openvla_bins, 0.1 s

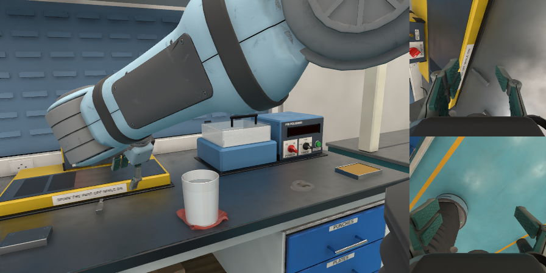R 840 56 433, 4 98 21, 93 4 -37, 120. L -212 103 713, -35 68 64, 61 69 -40, 63. Camera 339, -4 -98 -21

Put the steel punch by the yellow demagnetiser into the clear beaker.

128 128 128 128 128 128 255 123 129 129 131 118 119 126
